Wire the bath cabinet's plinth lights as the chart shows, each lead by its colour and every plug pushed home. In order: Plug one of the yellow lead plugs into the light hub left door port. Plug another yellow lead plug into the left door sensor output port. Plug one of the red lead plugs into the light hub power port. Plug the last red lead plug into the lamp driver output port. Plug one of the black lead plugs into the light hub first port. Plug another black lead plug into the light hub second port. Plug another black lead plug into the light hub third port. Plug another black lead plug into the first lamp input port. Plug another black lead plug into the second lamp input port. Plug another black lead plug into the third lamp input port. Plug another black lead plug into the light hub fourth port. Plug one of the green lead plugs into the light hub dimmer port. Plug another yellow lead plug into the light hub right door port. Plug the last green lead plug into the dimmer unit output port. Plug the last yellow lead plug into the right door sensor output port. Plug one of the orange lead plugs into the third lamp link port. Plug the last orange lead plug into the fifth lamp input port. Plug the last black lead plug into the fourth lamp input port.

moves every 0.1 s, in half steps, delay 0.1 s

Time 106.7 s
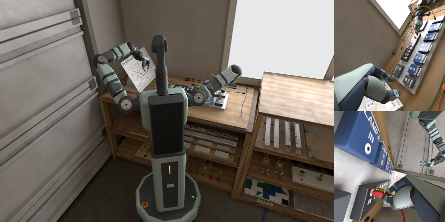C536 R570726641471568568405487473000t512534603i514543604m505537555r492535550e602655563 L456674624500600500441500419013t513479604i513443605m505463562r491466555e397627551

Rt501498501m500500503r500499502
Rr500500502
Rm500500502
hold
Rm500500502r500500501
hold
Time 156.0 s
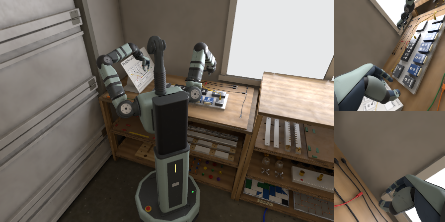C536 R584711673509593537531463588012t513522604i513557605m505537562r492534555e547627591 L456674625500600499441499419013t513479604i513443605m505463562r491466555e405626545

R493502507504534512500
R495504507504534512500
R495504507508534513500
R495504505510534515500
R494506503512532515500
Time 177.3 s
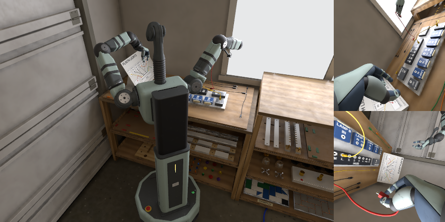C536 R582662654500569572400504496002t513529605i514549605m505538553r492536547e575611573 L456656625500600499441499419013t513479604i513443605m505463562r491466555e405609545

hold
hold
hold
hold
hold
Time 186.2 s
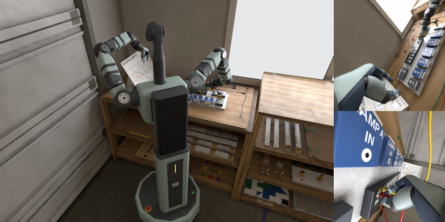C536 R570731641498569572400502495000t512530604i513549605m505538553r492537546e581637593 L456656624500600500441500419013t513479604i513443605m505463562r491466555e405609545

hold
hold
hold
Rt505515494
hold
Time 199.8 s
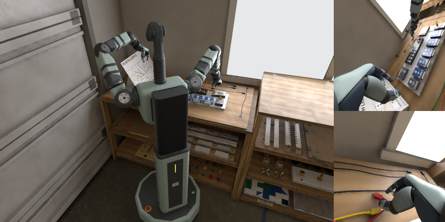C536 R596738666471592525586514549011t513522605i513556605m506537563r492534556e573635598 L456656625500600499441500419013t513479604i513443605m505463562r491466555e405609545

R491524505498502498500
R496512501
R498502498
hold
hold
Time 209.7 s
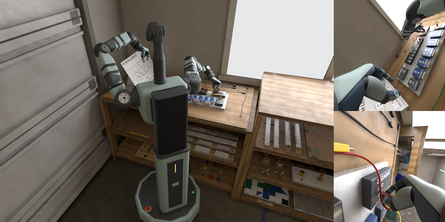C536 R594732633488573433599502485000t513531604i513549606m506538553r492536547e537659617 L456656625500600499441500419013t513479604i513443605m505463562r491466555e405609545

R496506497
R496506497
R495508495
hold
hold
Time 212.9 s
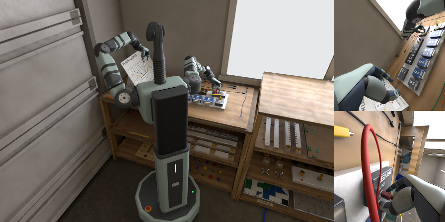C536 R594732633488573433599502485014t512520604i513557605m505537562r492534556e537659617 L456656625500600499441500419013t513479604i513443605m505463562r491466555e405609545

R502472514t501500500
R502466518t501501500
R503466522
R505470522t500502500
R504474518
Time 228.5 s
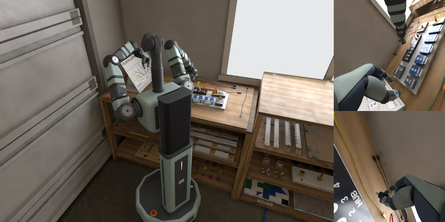C536 R552720666531595497525495597002t514530605i514549606m505538553r492536548e503625603 L456669625500600500441500419013t513479604i513443605m505463562r491466555e417624538

R490498467492498473500
R493500463492498471500
R496504456492498471500
R502508449492498473500
R507512445492498473500
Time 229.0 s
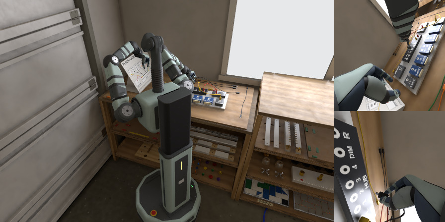C536 R551720656554583492521496598002t514530605i514549606m505538553r492536548e486631599 L456669625500600500441500419013t513479604i513443605m505463562r491466555e417624538

R508516455493498477500
R504520471494498483500e474532505
R502526488496500488500e496522517
R501528496
R500518498
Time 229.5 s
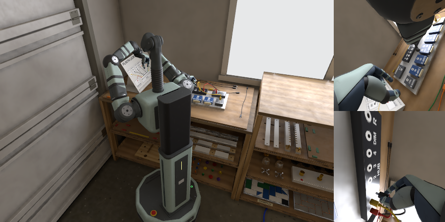C536 R553726648567573488520498598002t514530605i514549606m505538553r492536548e478639599 L456669625500600500441500419013t513479604i513443605m505463562r491466555e417624538

hold
hold
hold
hold
hold
hold
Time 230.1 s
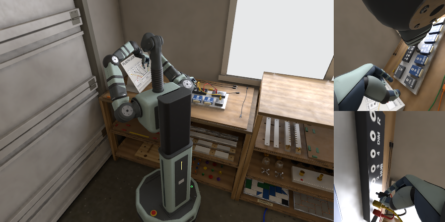C536 R553727648567573488520497598002t514530605i514549606m505538553r492536548e478640600 L456669625500600500441500419013t513479604i513443605m505463562r491466555e417624538

R500498498
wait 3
R499498496
R499500496498500498500
hold
R498502498498498498500
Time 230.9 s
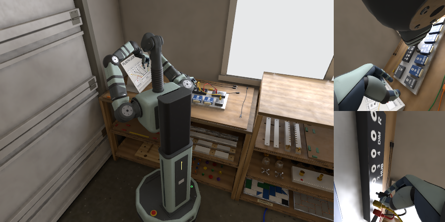C536 R553727648568572487520498598002t514530605i514549606m505538553r492536548e478641600 L456669625500600500441500419013t513479604i513443605m505463562r491466555e417624538

R498504498
R498506496500500498500
R499508496
R499508496
R499506496
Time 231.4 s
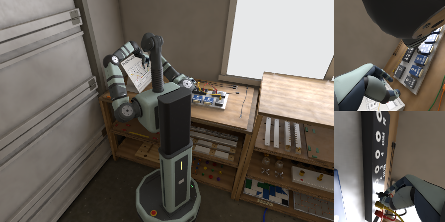C536 R552729648569571487519499598002t514530605i514549606m505538553r492536548e477642601 L456669625500600500441500419013t513479604i513443605m505463562r491466555e417624538

R499504496i501489496
Rt502512496i502487495
Rt502514496i502485495
Rt503515495i503484494r500501499
Rt503519493i504480492
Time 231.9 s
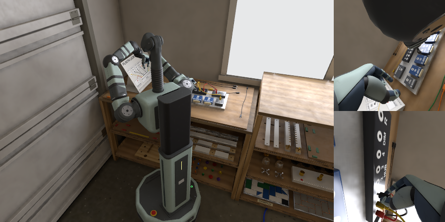C536 R552730648569571487519499598001t514530605i513549606m505538553r492536547e477643601 L456669625500600500441500419013t513479604i513443605m505463562r491466555e417624538

Rt504528487i506472485
Rt504531484i507469482
hold
R502504498t504531484
R501506496
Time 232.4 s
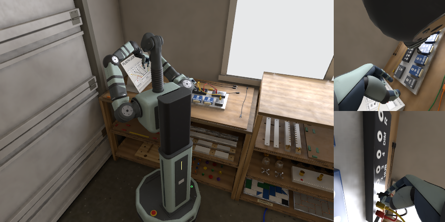C536 R552730648569571487519499598000t514530605i513548606m505538553r492537547e477643601 L456669625500600500441500419013t513479604i513443605m505463562r491466555e417624538

R501508496
R499508496
R499510496
R497510494
R497512494
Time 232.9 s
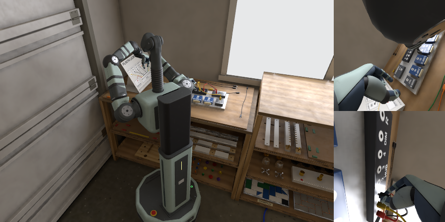C536 R552730648569571488519498598000t514531605i513549606m505538553r492537547e477644602 L456669624500600500441500419013t513479604i513443605m505463562r491466555e417624538

R499512494
hold
hold
hold
hold
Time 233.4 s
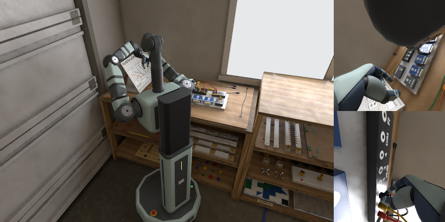C536 R552731648569571488519498598000t513531605i513549606m505538553r492537547e476645602 L456669625500600500441500419013t513479604i513443605m505463562r491466555e417624538

R501508494
hold
R499510494
R499510494
R499510494
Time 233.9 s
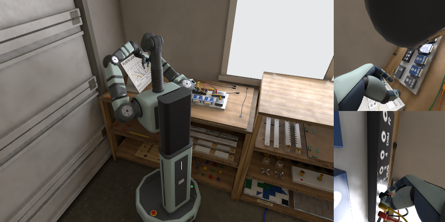C536 R552732648569571488519498598000t513531605i513549606m505538553r492537547e476645602 L456669624500600500441500419013t513479604i513443605m505463562r491466555e417624538

hold
hold
R499506494
R499500496
R498498496
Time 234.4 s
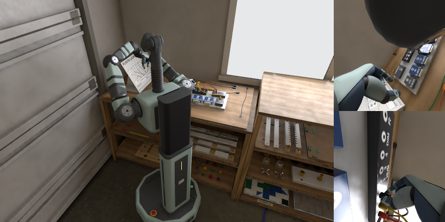C536 R552732648569571488519498598000t513531604i513549606m505538553r492537547e476645602 L456669624500600500441500419013t513479604i513443605m505463562r491466555e417624538

R498496498
R498494498
hold
Rt504527487i506471485m500500499
Rt505530485i507469482
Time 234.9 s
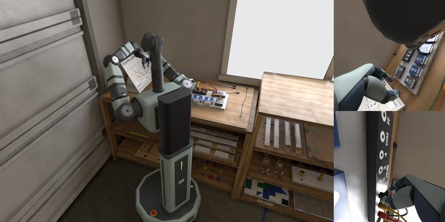C536 R552731648569571487519499598000t514531605i513549606m505538553r492537547e477644602 L456669625500600500441500419013t513479604i513443605m505463562r491466555e417624538

Rt503523490i505475488
Rt501508497i502491497m500500501
Rt499500500i500501500m500500501
Rt500499500
hold
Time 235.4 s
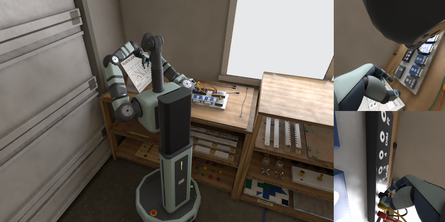C536 R552731648569571487519499598003t514529605i513551606m506538553r492537547e477644602 L456669625500600500441500419013t513479604i513443605m505463562r491466555e417624538

Rt500500499i500500499
Rt500498499i500502499
Rt499494499i499506499m500500502r500499502
Rt499492500i499507500m500498504r500498505
Rt499495500i500504500m500499503r500498506
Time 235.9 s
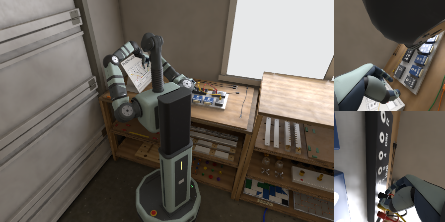C536 R552731648569571487519499598008t514525604i513554605m506538554r492536548e477644602 L456669625500600500441500419013t513479604i513443605m505463562r491466555e417624538

Rt499498500m500498504r500498506
Ri500499500m500499503r500499504
R498498496t499501500m500499503
R494492499
R490482499m500500502r500500501
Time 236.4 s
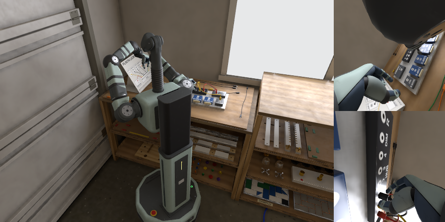C536 R552731648569571487519499598011t513522604i513557605m506535560r492534555e477644602 L456669625500600500441500419013t513479604i513443605m505463562r491466555e417624538

R484474500e502476484
R478470501e512464482
R476468501m500501501e518460482
R478470501e516464482
R480472501
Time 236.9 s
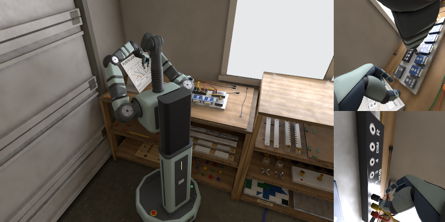C536 R546724649569571487519499598011t513523604i513557605m506536561r492534555e478637597 L456669625500600500441500419013t513479604i513443605m505463562r491466555e417624538

R484478500m500501501
hold
R498496498
hold
hold
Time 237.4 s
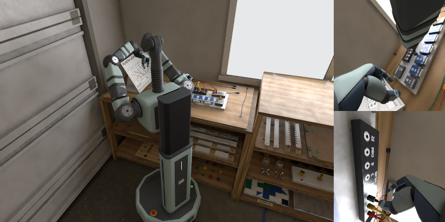C536 R544721650569571487519499598011t513523604i513557605m506537562r492534555e479633594 L456669625500600500441500419013t513479604i513443605m505463562r491466555e417624538

hold
hold
R495486509503500506500
R491472521504500512500
R484458536505502520500
R483454544507502525500
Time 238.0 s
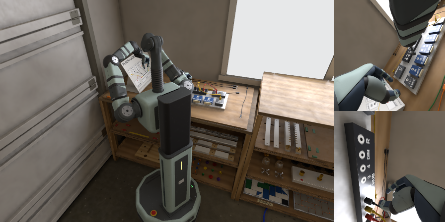C536 R543718652566574488519498598011t513523604i513557605m506537562r492534555e481630593 L456669625500600500441500419013t513479604i513443605m505463562r491466555e417624538

R486456550508502529500
R488464552508502531500
R494478551508502533500
R500488548510502533500
R502496546510502533500
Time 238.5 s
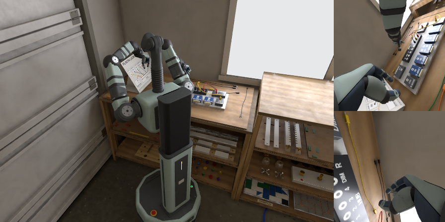C536 R539709666543590493522497597011t513523604i513557605m506537562r492534555e496620593 L456669625500600500441500419013t513479604i513443605m505463562r491466555e417624538

R502500544510502533500
R501502542508502533500
R501502542508502531500
R503504542510504531500
R505504540510504533500
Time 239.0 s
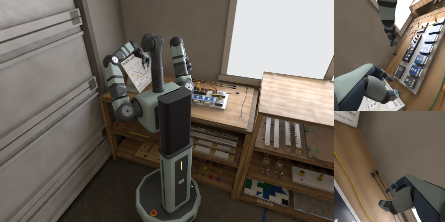C536 R539710679515599500525497597011t513523604i513557605m506537562r492534555e514620599 L456669625500600500441500419013t513479604i513443605m505463562r491466555e417624538

R507506539510502533500
R511508539510502533500
R511510537508502531500
R511512537508502531500
R513516537510502533500
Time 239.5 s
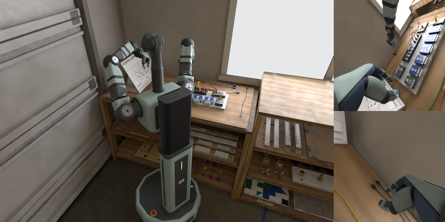C536 R540712691485599508529497596011t513523604i513557605m506537562r492534555e531625605 L456669625500600500441500419013t513479604i513443605m505463562r491466555e417624538

R517520536510502533500
R522528533510502533500
R526538529508502533500
R523548525508502531500
R523554525510502531500
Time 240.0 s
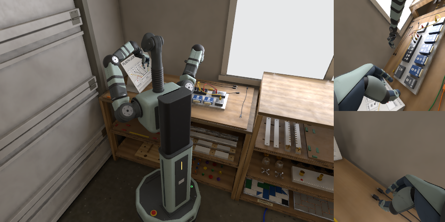C536 R545721702454587517532499595011t513523604i513557605m506537562r492534555e553643612 L456669625500600500441500419013t513479604i513443605m505463562r491466555e417624538

R523554525510504531500
R523550523508504527500
R520542518507502521500
R516528512506502515500
R509512505503502510500
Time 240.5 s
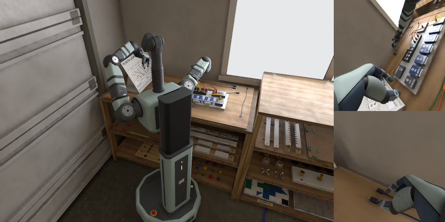C536 R550733708436573523534500594011t512523604i513557605m506537562r492534555e563662614 L456669625500600500441500419013t513479604i513443605m505463562r491466555e417624538

R502500498502500504500
hold
hold
hold
hold
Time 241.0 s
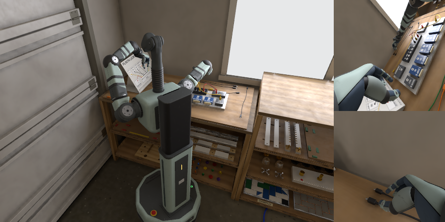C536 R551735709433570525534500594011t512523604i513557605m506537562r492534555e564667614 L456669625500600500441500419013t513479604i513443605m505463562r491466555e417624538

R492500497
R482502500
R476506501500498500500
R472508504500496500500
R472516504
R472522504498496498500
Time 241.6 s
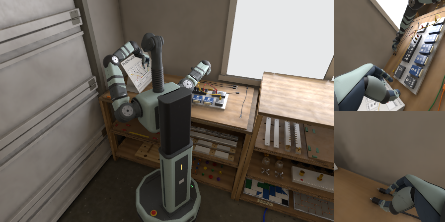C536 R546737711433570523533500594011t512523604i513557605m506537562r492534555e562668616 L456669625500600500441500419013t513479604i513443605m505463562r491466555e417624538

R476524503
R482524500500500500500
R490520497
R494514497
R496506497
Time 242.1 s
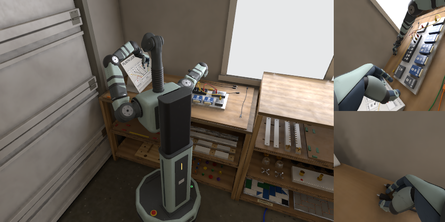C536 R541744712433571522532501595011t512523604i513557605m506537562r492534555e558673619 L456669625500600500441500419013t513479604i513443605m505463562r491466555e417624538

hold
hold
Rt500503500i500496500
R499498496t500504500i500495500
Ri501494500
Rt500504500i501494500
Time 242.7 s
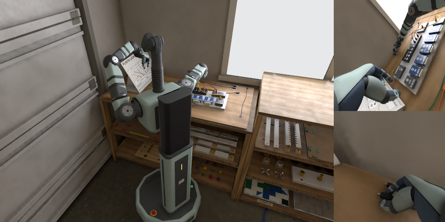C536 R541745712433571522532500595008t513525604i513554606m506537562r492534555e558675619 L456669625500600500441500419013t513479604i513443605m505463562r491466555e417624538

Rt500504500i501494500
Ri500494500
Rt499501500i500497499
Rt500507498i501491497m500500499r500500499
Rt501513495i503486494m500500497r500500497
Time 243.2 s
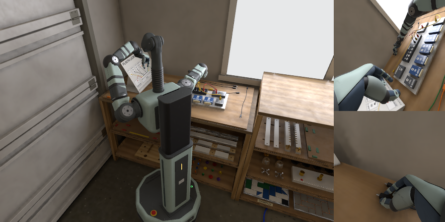C536 R541745712433571522532500595003t513527605i513549606m506537562r492534555e558675619 L456669625500600500441500419013t513479604i513443605m505463562r491466555e417624538

Rt501517493i503483492
Rt500514495i502486494m500500497
Rt500508497i500493497m500500497r500500498
R499484494500500498500t500507498i501494498r500500498
R497470492499500494500m500500497r500500498
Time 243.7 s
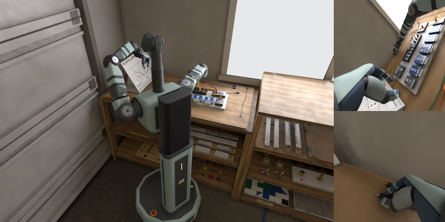C536 R541745712433571522532501595002t513528604i513548605m506537558r492534552e558674619 L456669625500600500441500419013t513479604i513443605m505463562r491466555e417624538

R496456488499498490500r500500498
R498448484498498488500
R500446482496498482500m500500498r500501498
R502448482495498474500
R501450480494498470500t500508498i501492498m500501498
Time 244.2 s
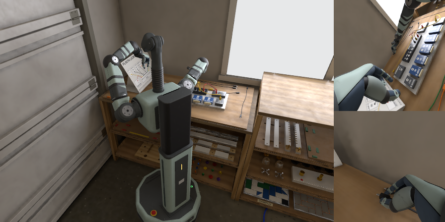C536 R541734709442579519530499595002t513528604i513548605m506537555r492534549e556657616 L456669625500600500441500419013t513479604i513443605m505463562r491466555e417624538

R501452476492500471500r500501499
R502456471492500473500t501510497i502490496
R502458467492498473500t501511496i502488495m500500499
R501464464492498471500t501507498i501493497r500501499
R499468460494498470500
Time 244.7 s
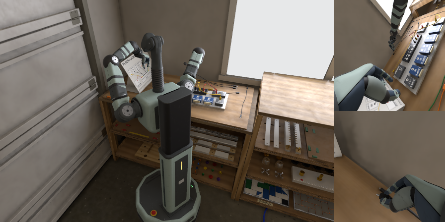C536 R542724703462591514529498596002t513528604i514548605m506538553r492535548e549642613 L456669625500600499441500419013t513479604i513443605m505463562r491466555e417624538

R499474458494498470500
R499478458492498471500
R499486460492500471500i501493498
R497492462492500473500
R495496462492498473500
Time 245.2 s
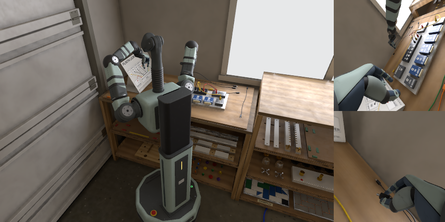C536 R543718693488599507527496596003t513528604i513548605m506538553r492536547e536629608 L456669625500600500441500419013t513479604i513443605m505463562r491466555e417624538

R493496461494498470500
R493496459494498470500
R492496457492498471500
R492496455492498473500
R490496455492500473500
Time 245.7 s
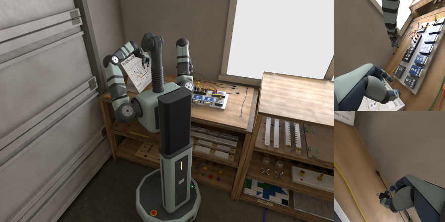C536 R542718683514599501525496597003t513528604i513548605m506538553r492536547e521624605 L456669625500600500441500419013t513479604i513443605m505463562r491466555e417624538

R490496455494500470500
R492496455494498470500
R496496452492498473500
R498498450492498473500
R501502447492500471500
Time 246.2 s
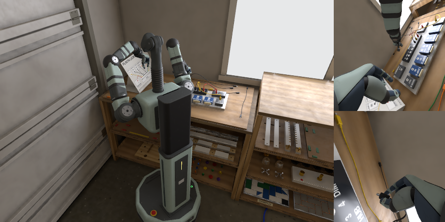C536 R541717671539592495522496597003t513528604i513548605m506538553r492536547e504623600 L456669625500600500441500419013t513479604i513443605m505463562r491466555e417624538

R505506443492500471500
R508512434494498472500
R509518428494498472500
R509524442495500476500
R506528467495500480500
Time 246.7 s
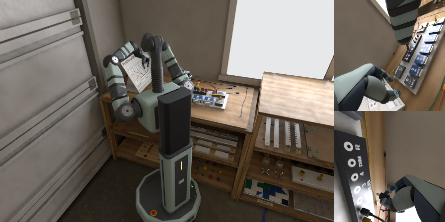C536 R543719655561578491520496598003t513528604i513548605m506538553r492536547e489627596 L456669625500600500441500419013t513479604i513443605m505463562r491466555e417624538

R502530486496500488500
R499528494
R498516496
R499504496
hold
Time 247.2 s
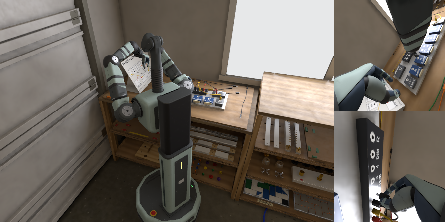C536 R544726651568572488520497598003t513528604i513548605m506538553r492536547e483634599 L456669625500600499441499419013t513479604i513443605m505463562r491466555e417624538

hold
hold
hold
hold
hold
R498502500500500498500
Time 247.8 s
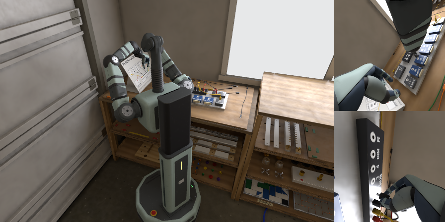C536 R544726651568572489520497598003t513528604i513548605m506538553r492536547e483634599 L456669625500600500441500419013t513479604i513443605m505463562r491466555e417624538

R498506502499500496500
R500508502501500496500
R502506500501500496500
R500506500499500496500
R500506502499500496500
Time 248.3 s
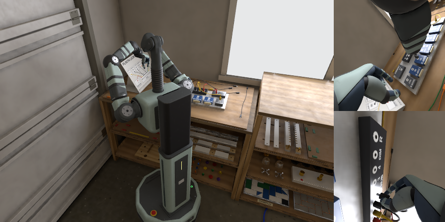C536 R544728652571570489520496598003t513528604i513548605m506538553r492536547e481638601 L456669625500600500441500419013t513479604i513443605m505463562r491466555e417624538

R500504500
hold
hold
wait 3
R499498496500500498500
R499498496501500496500
